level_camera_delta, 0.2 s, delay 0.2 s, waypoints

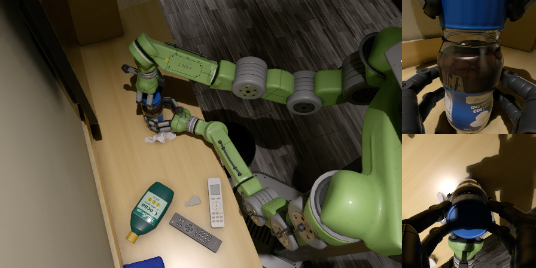R -102 984 581, -1 100 0, 32 0 95, 47, tips 19 -31 146, 18 32 146, -18 33 146, -18 -32 146. L -98 1082 578, -89 18 41, 42 0 91, 71, tips 18 44 146, 18 -43 146, -18 -41 146, -18 42 146. Camera 1151, 7 91 41, 100 -7 0

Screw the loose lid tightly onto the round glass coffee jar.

R500505499500500500486t499525492i501465487m501464487r501535487 L501500499500500501486t500474496i500539490m500538490r500462490
